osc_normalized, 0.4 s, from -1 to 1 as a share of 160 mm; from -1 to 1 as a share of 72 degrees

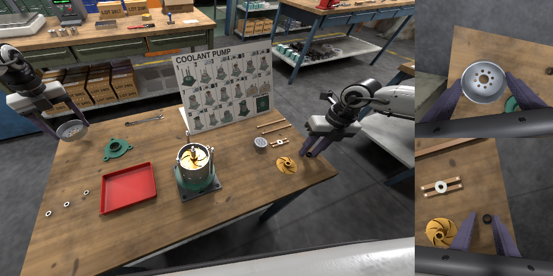R 431 -425 18, 0 1 -100, -17 -99 0, 35. L 603 444 76, 0 0 -100, 55 -84 0, 90. Base. Head -7 50. Camera 146 -9 508, 63 -8 -77, -12 -99 0

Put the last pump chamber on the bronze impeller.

[0.000, 0.000, 0.000, 0.000, 0.000, 0.000, 0.45, -0.131, -0.251, 0.241, -0.002, 0.000, -0.032, -0.35, 0.000, 0.000, 0.000, 0.000, 0.000]
